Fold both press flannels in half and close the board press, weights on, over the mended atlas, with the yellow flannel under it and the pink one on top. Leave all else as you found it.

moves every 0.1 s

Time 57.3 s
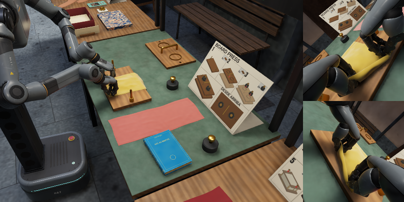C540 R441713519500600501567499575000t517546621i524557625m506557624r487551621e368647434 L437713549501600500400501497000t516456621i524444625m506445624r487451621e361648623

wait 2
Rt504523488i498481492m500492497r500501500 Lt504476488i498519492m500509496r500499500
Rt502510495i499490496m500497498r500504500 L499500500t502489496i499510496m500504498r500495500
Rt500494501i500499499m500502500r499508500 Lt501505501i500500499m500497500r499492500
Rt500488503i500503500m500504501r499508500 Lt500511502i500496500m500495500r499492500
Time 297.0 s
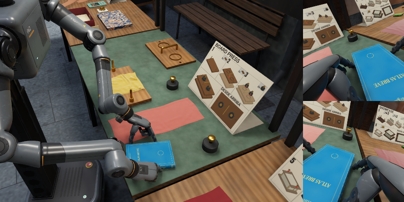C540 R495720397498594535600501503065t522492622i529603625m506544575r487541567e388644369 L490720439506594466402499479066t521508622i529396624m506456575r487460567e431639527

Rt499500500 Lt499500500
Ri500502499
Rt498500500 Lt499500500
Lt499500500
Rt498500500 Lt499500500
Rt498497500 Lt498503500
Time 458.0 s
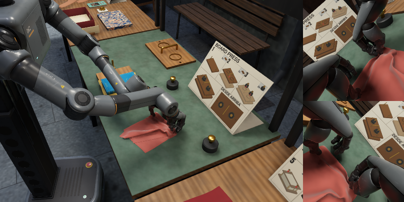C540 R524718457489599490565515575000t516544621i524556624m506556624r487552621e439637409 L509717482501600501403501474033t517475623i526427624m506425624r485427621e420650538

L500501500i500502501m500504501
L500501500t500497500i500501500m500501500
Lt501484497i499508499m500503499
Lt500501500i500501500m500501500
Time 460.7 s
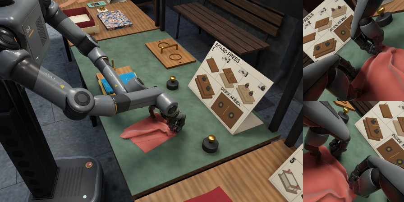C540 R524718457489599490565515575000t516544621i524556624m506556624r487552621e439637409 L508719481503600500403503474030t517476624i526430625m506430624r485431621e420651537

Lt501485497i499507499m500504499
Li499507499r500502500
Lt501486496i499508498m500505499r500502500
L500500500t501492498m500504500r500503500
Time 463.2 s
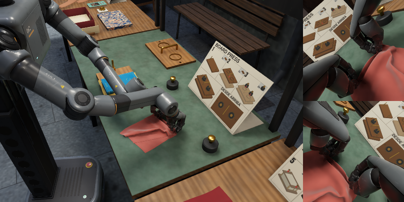C540 R524718457489599490565515575000t516544621i524556624m506556624r487551621e439637409 L509720482503600501403503474000t517456620i525442623m506444623r487444621e420651536

Lt501494498i499506498
Lt501496499i500505499m500501500
Lt501497499r500501500
Lt501492497i499507498m500502499
Lt502490496i499508497m500503499
L500501500t503481491i499513495m500506498
Lt504475487i499517493m500507497
Lt504475487m500507497
Lt504475486i499518492m500508496r500501500
Lt504475486
Lr500502500
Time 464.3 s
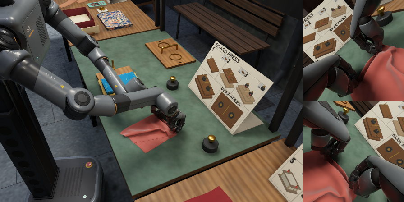C540 R524718457489599490565515575000t516544621i524556624m506556624r487551621e439637409 L509720482503600501403503474000t517455620i524443624m506445623r487447621e420651536

hold
Lt505475486
hold
L500501500
R500499500 L500499500500501501500
R499497499501500500500 L499497500
R498495499501500499500 L499494500499501501500
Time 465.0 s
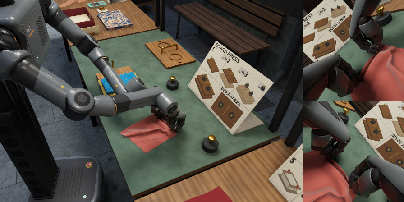C540 R524717457489599490565514575000t516544621i524556624m506556624r487551621e438637408 L509719482502600501403502475000t517455620i524442624m506445623r487448621e420651537

R497493498501500499500 L499491500499502501500
R497490498502501498500 L499488500500503501500
R497488499502501498500 L499485499500504501500
R496487498502501499500 L498483499500504501500
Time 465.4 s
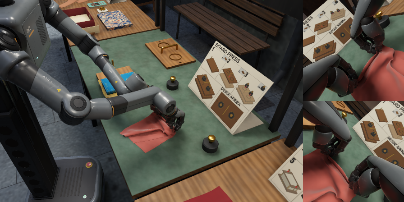C540 R523714457492599492566511575000t516544621i524556624m506556624r487551621e436638403 L508715482501600501402501479000t517455620i524442624m506445623r487448621e420651540

R495484497502501499500 L498480499500504500500
R494480497502501498500 L497478500500505500500
R493478497502502498500 L497476500500505500500
R493476497502502498500 L496474499500506500500e503494512
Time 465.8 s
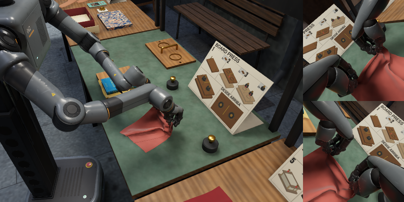C540 R520705456495600496567507574000t516544621i524556624m506556624r487551621e433637395 L507705481501600500401501486000t517455620i524442624m506445623r487448621e420650544

R494475497502502499500 L497474499500506500500e504493512
R494475497502501499500 L497474499500506501500e504494511
R494475498502501499500 L497475499500505501500e503495509
R495474497502502499500 L497474499500504500500e503495508
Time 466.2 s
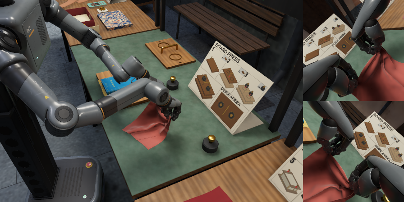C540 R518694455497600499569503572000t516544621i524556624m506556624r487551621e430635388 L506694481500600500400500495000t517455620i524442624m506445623r487448621e422647549

R496474498501501499500 L498474499500503500500
R497473498501501499500 L498474500500503500500
R498474499 L499474501
R500474500501500500500 L500474501
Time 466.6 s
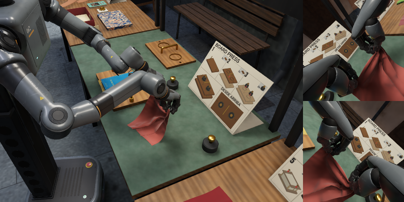C540 R516683454498600500571501571000t516544621i524556624m506556624r487551621e429632384 L505683481501600500400501499000t517455620i524442624m506445623r487448621e423645551

R501473501 L501474501
R501473501 L501474502
R500474501500500500500 L501473502
R500474502 L501473503e508490503
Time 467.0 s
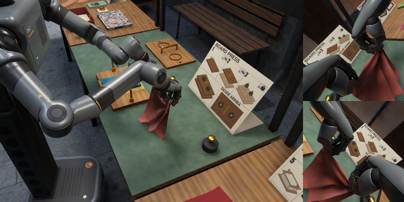C540 R517672454499600501570500571000t516544621i524556624m506556624r487551621e430629382 L505672481501600500400501499000t517455620i524442624m506445623r487448621e425643551

R500473502501500499500 L502473504
R501474502 L502474504
R501475504 L502474504
R501475505e507487501 L502475505
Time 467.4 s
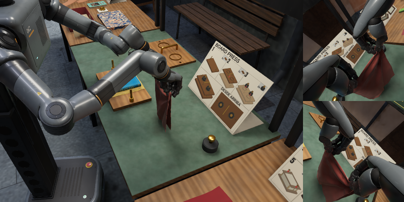C540 R517661455500600502570499571000t516544621i524556624m506556624r487551621e432625382 L506660483501600500400501499000t517455620i524442624m506445623r487448621e429638552

R500477510 L502478510
R500480517 L501481517
R499485522 L499486522
R499488525 L498488524
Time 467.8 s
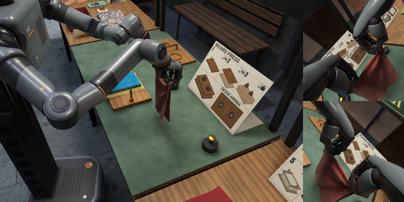C540 R517652462500600502570499571000t516544621i524556624m506556624r487551621e436621385 L506652489501600500400501499000t517455620i524442624m506445623r487448621e429636556

R498491525500499500500 L497491525500499501500
R497493525 L497493525
R497494524 L497494525
R498495524 L497494526
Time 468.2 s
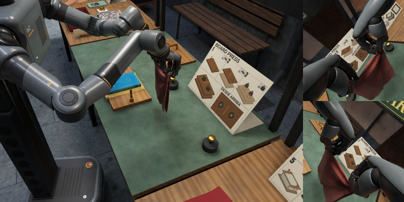C540 R516649472500600502570499572000t516544621i524556624m506556624r487551621e440621391 L505649500500600500400500498000t517455620i524442624m506445623r487448621e426636563

R497495526 L496495526500499500500
R497495527 L495495526e490499519
R496496526500499500500 L495496526
R495496525 L495497525
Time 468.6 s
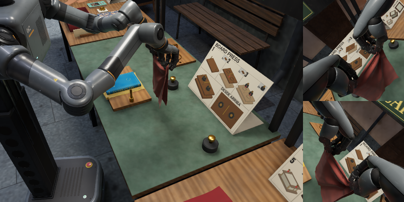C540 R515647484499600502569499572000t516544621i524556624m506556624r487551621e444621398 L503647511500600500400500497000t517455620i524442624m506445623r487448621e421636570

R495496525 L495497525
R495497526 L495498525
R494498526 L494498525
R493499526 L493499526
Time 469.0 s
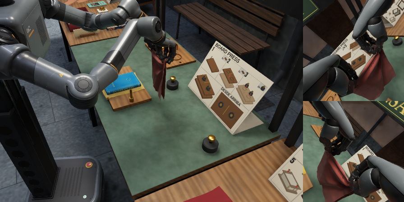C540 R513646495499600502569499572000t516544621i524556624m506556624r487551621e447620405 L501646522500600500400500497000t517455620i524442624m506445623r487448621e416636577

R492499526 L492500526
R492500525 L492500525
R491500525 L492500525
R491500524 L491500525
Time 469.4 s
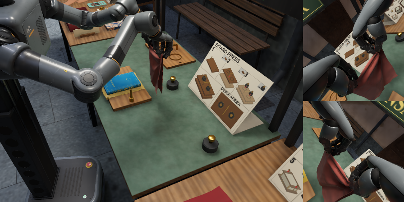C540 R509646506499600502569499572000t516544621i524556624m506556624r487551621e449620413 L498646533500600500400500497000t517455620i524442624m506445623r487448621e408636583

R490500524e503497514 L491500525
R490500524 L491500525
R490501524 L491500524
R490501524 L490501524
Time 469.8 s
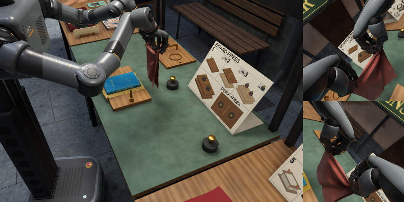C540 R505646516499600502569499572000t516544621i524556624m506556624r487551621e450619420 L494646544500600500400500497000t517455620i524442624m506445623r487448621e401636588

R489501524 L490501525e480496513
R489501523 L489502524
R488501523 L488502524
R488501523 L488502523
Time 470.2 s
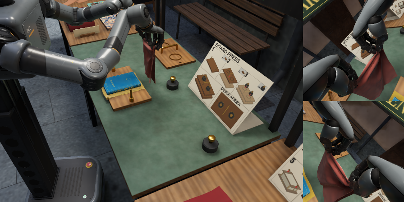C540 R500646527499600502569499572000t516544621i524556624m506556624r487551621e450619427 L489647554500600500400500497000t517455620i524442624m506445623r487448621e392635593

R488502522 L488502522
R489503521 L489502521
R490503519 L489503519
R490503517 L490504517
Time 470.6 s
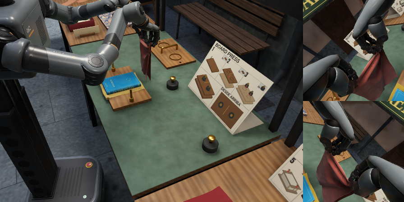C540 R496648536499600502569499572000t516544621i524556624m506556624r487551621e449619435 L485648563500600500400500497000t517455620i524442624m506445623r487448621e383635595

R491503514 L491503515
R493502512 L493502512
R494502509 L494502509
R495502507 L495502508
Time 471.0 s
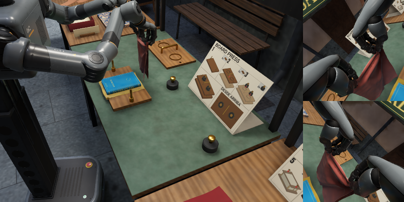C540 R492649542499600502569499572000t516544621i524556624m506556624r487551621e449619439 L481649569500600500400500497000t517455620i524442624m506445623r487448621e378635596

R496501505 L496501505
R497500503 L498500503
R499500501
R500500500
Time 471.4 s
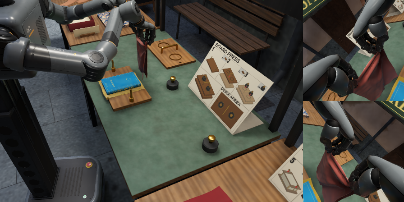C540 R491649543499600502569499572000t516544621i524556624m506556624r487551621e448619440 L480649571500600500400500497000t517455620i524442624m506445623r487448621e376635596

R500500500 L500500500
hold
hold
L499500500
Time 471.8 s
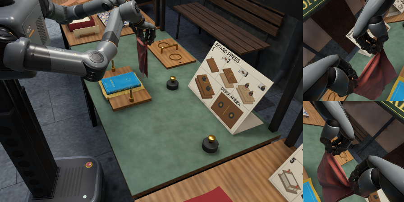C540 R491649543499600502569499572000t516544621i524556624m506556624r487551621e448619440 L480650571500600500400500497000t517455620i524442624m506445623r487448621e376635596

hold
hold
hold
hold
hold
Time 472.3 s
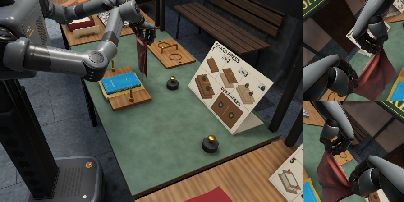C540 R491649543499600502569499572000t516544621i524556624m506556624r487551621e448619440 L480650571500600500400500497000t517455620i524442624m506445623r487448621e376635596

hold
Le499497502
Le496487508
Le494477513
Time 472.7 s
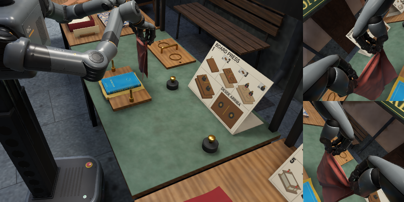C540 R491649543499600502569499572000t516544621i524556624m506556624r487551621e448619440 L480650571500600500400500497000t517455620i524442624m506445623r487448621e376632598

Le494472514
Le494470513
Le495473511
R500501500 L500500500
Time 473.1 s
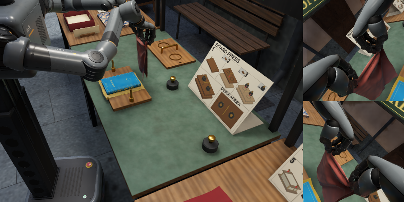C540 R491649543499600502569499572000t516544621i524556624m506556624r487551621e448619440 L480650571500600500400500497000t517455620i524442624m506445623r487448621e373620603

R501502500 L501502500
R502503500 L502503501
R502505501 L502505501
R502508501 L502508501
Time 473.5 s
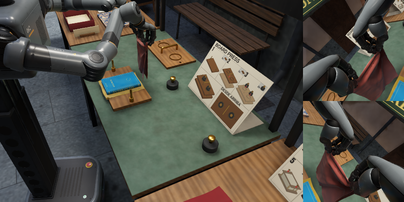C540 R492651544499600502569499572000t516544621i524556624m506556624r487551621e448620441 L481651571500600500400500497000t517455620i524442624m506445623r487448621e373620603

R501510500 L501510500
R499512499 L499512499
R496513498 L496513498
R491510496 L491510496
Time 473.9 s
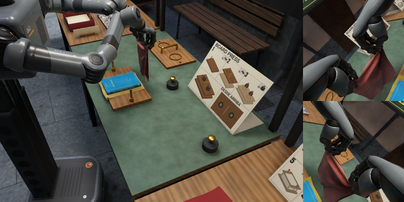C540 R492656543499600502569499572000t516544621i524556624m506556624r487551621e447622440 L481656571500600500400500497000t517455620i524442624m506445623r487448621e372622603

R487506494e500505489 L487506494
R485503493 L485503493
R484503493 L484503493
R485505493 L484504493e486498500
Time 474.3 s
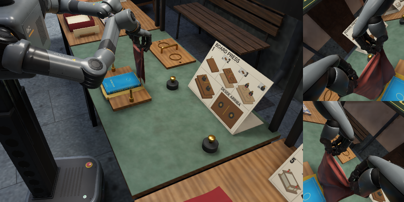C540 R485658541500600502569499572000t516544621i524556624m506556624r487551621e447625436 L474658568500600500400500497000t517455620i524442624m506445623r487448621e367623603

R486506493 L485505494500500499500e486499500
R487507493500500500500 L486507494e486501499
R487509493500500499500 L486509494
R487508494 L487508493
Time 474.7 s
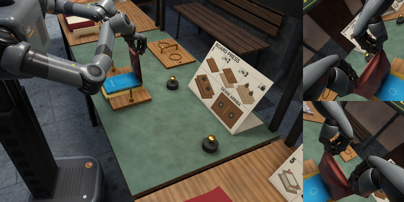C540 R480661538500600502569498572000t516544621i524556624m506556624r487551621e446629432 L468661565501600500400501497000t517455620i524442624m506445623r487448621e361623602

R486509494501500500500 L486509494500500499500
R486509494501500500500 L486510494
R486510494501500499500 L487510494500500499500
R486510494 L487509494
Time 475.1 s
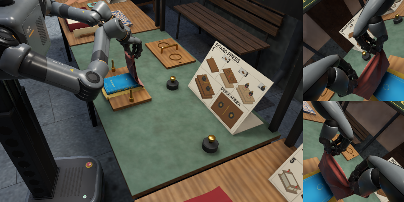C540 R474665536501600504569496572000t516544621i524556624m506556624r487551621e444633428 L463665563503600500400503497000t517455620i524442624m506445623r487448621e355625600

R487510494501500499500 L487510494500500499500
R487509494 L487510494
R487510494501500499500 L487510494500500498500
R488510494501500499500 L488509495e487489501
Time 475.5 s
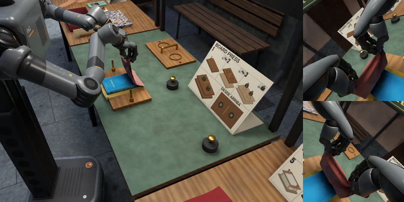C540 R468669533503600505569494572000t516544621i524555624m506556624r487551621e441637424 L457669560505600500400505497000t517455620i524442624m506445623r487448621e348627598

R488510494501500499500 L489509496500500498500e499451517
R488510495501500499500 L488510496e511426524
R488511495501500499500e495506491 L487512494500500499500e512440515
R488511494501500499500 L487512493500500498500e506468505
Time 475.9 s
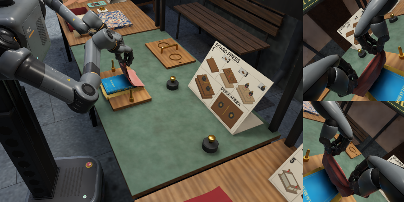C540 R463674531505600507569492572000t516544621i524555624m506556624r487551621e439640420 L452674558507600500400507497000t517455620i524442624m506445623r487448621e350604605

R488510493502500499500 L487511494500500498500e498489500
R487511493502500498500 L486511494500500498500e492501498
R487511494 L487510495500500498500e488507497
R488512495501500499500 L488511495500500498500e486512495
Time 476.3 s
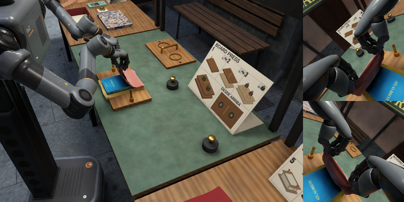C540 R458678528507599509569489572000t516544621i524555624m506556624r487551621e435643416 L446678556511599501401511497000t517455620i524442624m506445623r487448621e347603604

R488511495502500499500 L489511495500500498500e485514494
R488512494502500498500 L488512495500500498500e484513493
R488513494501500498500 L487513495500500498500e483514492
R489511494502500498500 L488511494500500497500e483514491
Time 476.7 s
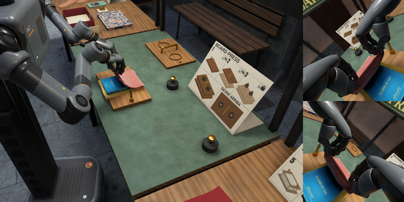C540 R453683526509599512568485571000t516544621i524555624m506556624r487551621e431646413 L442683554514599501401514497000t517455620i524442624m506445623r487448621e341609601

R489512494502500498500 L488513495500500497500
R489513495502500498500 L489513495500500497500
R490513495502500498500 L490514495500500497500
R490513495502500498500 L490514496500500497500
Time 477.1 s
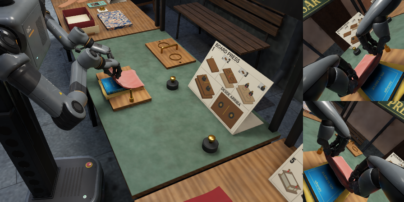C540 R449688524512598514568481571000t516544621i524555624m506556624r487551621e427650409 L437688552518598501402518496000t517455620i524442624m506445623r487448621e333615596

R490513495502500498500 L489513496500500497500
R490514495503500498500 L489514496500500497500
R490515495503500498500 L490514496500500496500
R491515496503500497500 L491514496499500496500
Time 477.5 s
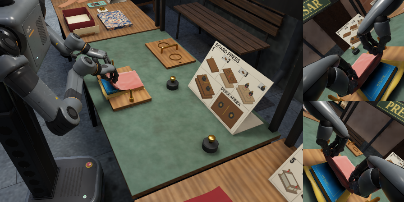C540 R444694522515597518567477570000t516544621i524555624m506556624r487551621e422653406 L433694550523597501403523497000t517455620i524442624m506445623r487448621e325621589

R492515496502500497500 L492515496499500497500
R492515496502500498500 L493514496500501497500
R493514497502500498500 L493514497500501497500e487510481
R495513497502500498500 L494512498500500497500e488509482
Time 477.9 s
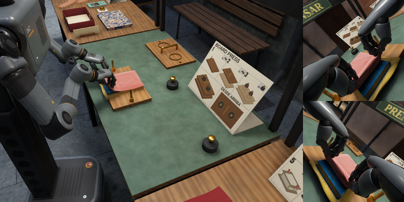C540 R441701521519596521566471569000t516544621i524555624m506556624r487551621e416656404 L430701548528596501404528497000t517455620i524442624m506445623r487448621e318626580

R496510498502500499500 L496510498
R497508498501500499500 L497508498500500498500
R497507499501500499500 L497507499
R498505499 L498505500
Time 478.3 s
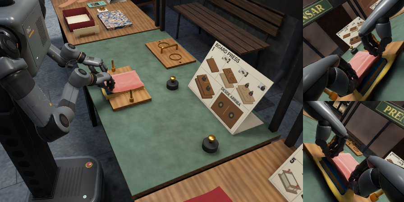C540 R439705520521595523566469569000t516544621i524555624m506556624r487551621e414657402 L428705547531595501405531497000t517455620i524442624m506445623r487448621e314629574

R499503500e501498499 L499503500
hold
hold
hold
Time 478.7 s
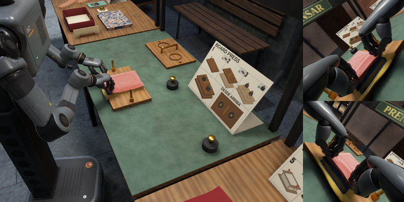C540 R439706520521595524566469569000t516544621i524555624m506556624r487551621e414657403 L428706547531595501405531497000t517455620i524442624m506445623r487448621e314630573

hold
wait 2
L500499500
hold
hold
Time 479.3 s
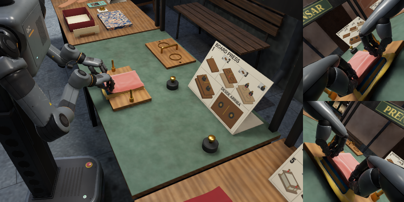C540 R439706520521595524566469569000t516544621i524555624m506556624r487551621e414657403 L428705547531595501405531497000t517455620i524442624m506445623r487448621e314629573

L500500500500500499500
hold
hold
R499501499 L499500499
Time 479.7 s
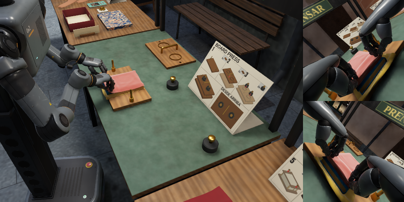C540 R439706520521595524566469569000t516544621i524555624m506556624r487551621e414657403 L428705547532595501405532497000t517455620i524442624m506445623r487448621e314630572

R498502499 L499502499
R498502499 L499502499
R499502499 L499502499t504475487
R498502498t504521490i499486494m500493497r500502500 L497501499t503482491i499515494m500506497r500498500
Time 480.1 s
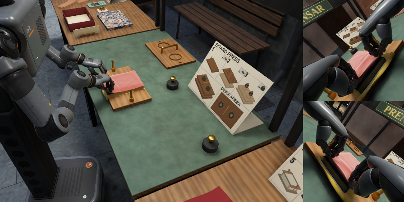C540 R438706520521595524566469569000t516544621i524555624m506556624r487551621e413657402 L427706547532595501405532497000t517455620i524442624m506444623r487448621e313630570

R497501497t502505498i500495498m500498499r500505500 L496501500t501497499i500506498m500501500r500495500
R496499497t501488502i501507501m500507501r499508500 L495500500t500513503i500495500m500493501r499492499
R496499496t501491503i500503501m500502501 L494500500t500511503i500498500m500496501r499494500
R496500496t501484503i501509501m500508501r499509500 L494499500t500518503i501492501m500490501r499491500
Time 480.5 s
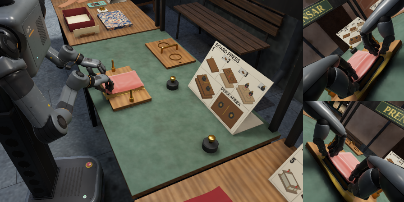C540 R437706518521595524566469569008t517535623i525560625m506560625r486559621e412657401 L425706547532595501405532497008t517464623i525440624m506440624r486441621e311630568

R496500496t500494501i500503500m500502500r500504500 L494499500t500507501i500498500m500497500r500497500
R496499496t500492500i501507500m500506500r499508500 L495499500t500508500i501494500m500493500r499493500
R496499496t500501500i500500499m500500499r500501500 L495500499t500501500i500499500m500499500r500498500
R496499496t500496500i500505500m500505500r499506500 L494500499t500505500i501493500m500494500r499493500
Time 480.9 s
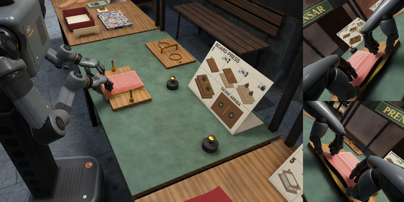C540 R435706516521595524566469569019t517529624i525564624m506565624r486565621e411657399 L423706547532595501405532497022t517473624i525435625m506434624r486434621e308628565

R497500496t500499500i500501500m500501500r500501500 L495499500t500502500i500498500m500498500r500498500
R498498497t500493499i501507500m500507500r499507500 L497497501500500501500t500507500i501493500m500493500r499493500
R500495499t500499499i500501500m500501500r500501500 L499495501t500502500i500499500m500499500r500498500
R502490499498500502500t500494500i501506500m500506500r500505500 L500490501500500502500t500506500i501494500m500494500r499494500
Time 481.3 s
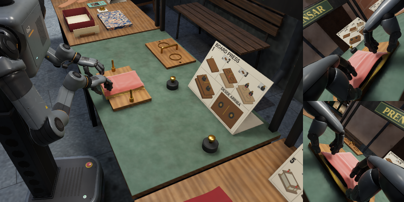C540 R434705515520595523566469569028t517525623i526569624m506569625r485569621e411657398 L422704547531595501405531497032t517477624i526429625m506429624r485429621e308626566

R503485499497500503500t500498500i500502500m500502500r500501500 L501485503500500504500t500501500i500499500m500499500r500499500e512481534
R506479499496501504500t500492500i501507500m500507500r499507500 L503479505500500506500t500507500i501493500m500493500r499494500e520474545
R509476498495502505500t500498500i500501500m500501500r500502500e518492504 L506475507500501507500t500502500i500499500m500499500r500499500e526470546
R512475498495504505500t500494500i501506500m500506500r499506500e518492506 L511475508500502507500t500507500i501494500m500494500r499494500e532470544
